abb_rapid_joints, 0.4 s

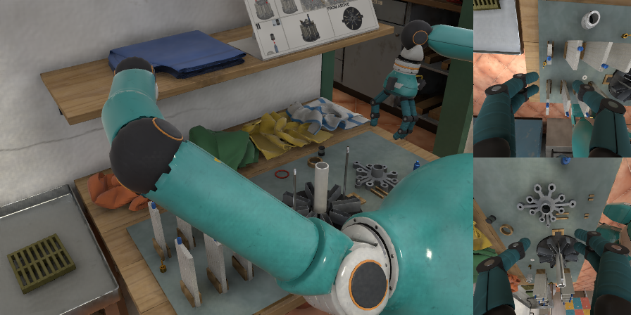R joints 98 94 -48 117 118 -90 -127, 428 -251 189, 0 26 -97, -100 0 0, 69, tips 0 -44 146, 12 42 147, -12 43 146. L joints -4 139 33 87 -48 85 -70, 489 360 232, -1 0 -100, 0 -100 0, 53, tips 0 41 146, 12 -29 147, -12 -29 147. Torso joints 380. Base. Camera -257 574 753, 74 -41 -53, -51 -86 -6
T_ROB_R: MoveAbsJ [98.3,93.6,-48.3,116.8,117.6,-90.3,-127.3], vmax, fine, tool0;
T_ROB_R: g_MoveTo 69.0;
T_ROB_R: Set_thumb [0.0,-43.5,145.6];
T_ROB_R: Set_index [11.5,42.5,146.7];
T_ROB_R: Set_middle [-11.5,42.8,146.4];
T_ROB_L: MoveAbsJ [-3.9,138.7,32.6,86.8,-48.4,85.4,-69.5], vmax, fine, tool0;
T_ROB_L: g_MoveTo 53.1;
T_ROB_L: Set_thumb [0.0,41.1,146.1];
T_ROB_L: Set_index [11.5,-29.1,147.0];
T_ROB_L: Set_middle [-11.5,-29.1,147.0];
Set_torso [379.8];
Set_base [0.0,0.0,0.0];

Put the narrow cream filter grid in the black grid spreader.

T_ROB_R: MoveAbsJ [98.4,93.6,-48.3,116.8,117.6,-90.2,-127.4], vmax, fine, tool0;
T_ROB_R: g_MoveTo 69.6;
T_ROB_R: Set_thumb [0.0,-43.8,145.6];
T_ROB_R: Set_index [11.5,43.1,146.7];
T_ROB_L: MoveAbsJ [-14.3,140.5,38.0,80.8,-49.7,82.5,-72.1], vmax, fine, tool0;
T_ROB_L: g_MoveTo 35.0;
T_ROB_L: Set_thumb [0.0,27.2,143.6];
T_ROB_L: Set_index [11.5,-20.1,145.0];
T_ROB_L: Set_middle [-11.5,-20.1,145.0];
